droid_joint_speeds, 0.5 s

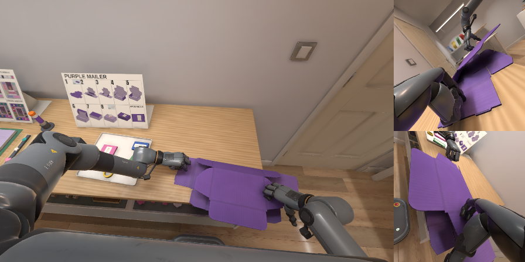R joints -37 40 -11 124 41 -48 -27, 300 -299 891, -9 -7 -99, 78 62 -11, 95, tips 19 -30 114, 27 81 104, 6 83 110, -16 79 106. L joints 49 40 -117 66 37 46 17, 454 83 836, 6 -48 -88, -11 87 -48, 0, tips 23 -44 81, 23 -42 122, 6 -44 75, -13 -40 67. Torso joints 858. Base. Camera 120 5 1604, 59 5 -81, 8 -100 0

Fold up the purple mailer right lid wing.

[0.44, -0.17, -0.26, -0.31, -0.27, -0.22, 0.22, 0.00, 0.000, 0.000, 0.000, 0.000, 0.000, 0.000, 0.000, 0.000, 0.000, 0.000, 0.000, 0.000, 0.00, 0.00, 0.00, 0.00, 0.00, 0.00, 0.00, 1.00, 0.000, 0.000, 0.000, 0.000, 0.000, 0.000, 0.000, 0.000, 0.000, 0.000, 0.000, 0.000, 0.000, 0.000, 0.000, 0.000]
